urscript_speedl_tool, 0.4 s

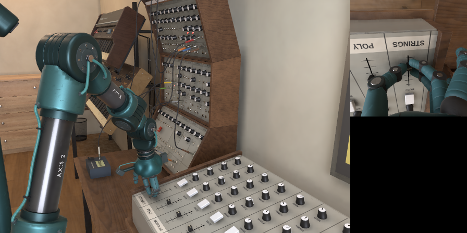R -78 529 982, 11 98 17, -41 -11 90, 3, tips 0 -12 143, 35 89 139, 12 8 145, -12 10 145, -35 89 139. Camera 708, 0 26 97, 100 0 0

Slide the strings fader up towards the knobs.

speedl(in_tool([-0.108, 0.000, 0.001, 0.00, 0.00, 0.00]), a=5)
rq_move(255)
set_thumb([0.000, 0.000, 0.000])
set_index([0.000, -0.020, 0.012])
set_middle([0.000, -0.002, 0.000])
set_ring([0.000, 0.000, 0.000])
set_little([0.000, -0.022, 0.012])
